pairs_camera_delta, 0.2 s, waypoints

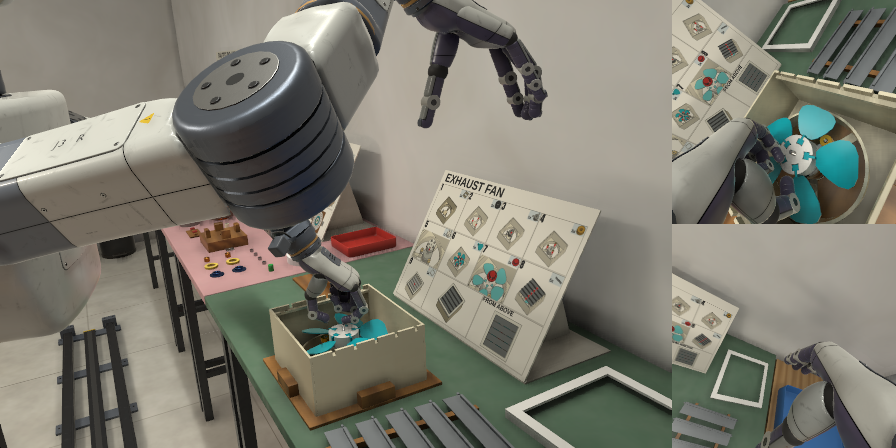R 160 -129 668, 8 95 29, 98 -13 14, 96, tips 15 -12 123, 21 106 124, 4 106 125, -13 107 122, -28 104 102. L -1 175 1012, -4 95 30, -100 -6 6, 9, tips 17 -30 107, 18 -64 108, 7 -44 74, -10 -40 66, -21 -39 60. Base. Camera 1346, -8 -95 -29

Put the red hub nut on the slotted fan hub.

R: position x=+0 y=+0 z=+0 thumb thumb_x=+0 thumb_y=+0 thumb_z=+0 | L: position x=-2 y=-26 z=-8 rotation rx=+0.0 ry=+0.0 rz=-0.1 grip=+4 thumb thumb_x=+0 thumb_y=+2 thumb_z=+0 index index_x=+0 index_y=-2 index_z=+0 middle middle_x=+0 middle_y=+0 middle_z=+0 little little_x=+0 little_y=+0 little_z=+0 | base forward=+0 left=+0 turn_left=+0.0
